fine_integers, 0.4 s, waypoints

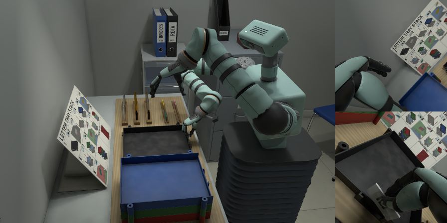R 369 -28 68, 0 0 -100, 100 7 0, 0, tips 15 36 105, 17 46 105, 7 44 105. L 498 253 447, 0 0 -100, -100 0 0, 81, tips 13 10 103, 18 -89 104, 3 -90 105. Base. Camera 564 1072 888, -7 -85 -53, -100 6 3
36892,-2820,6767,21443,22924,21,0,1499,3592,10473,1696,4574,10480,698,4422,10458,49841,25275,44667,22210,-22197,45,8060,1269,1032,10331,1783,-8904,10426,341,-8953,10525,0,0,0

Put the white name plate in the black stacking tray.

36882,-2743,6720,20970,23221,106,52,1599,6592,8773,1607,2625,9509,377,3305,9780,49839,25255,44674,22212,-22199,35,8060,1269,1032,10331,1783,-8904,10426,341,-8953,10525,3,23,0
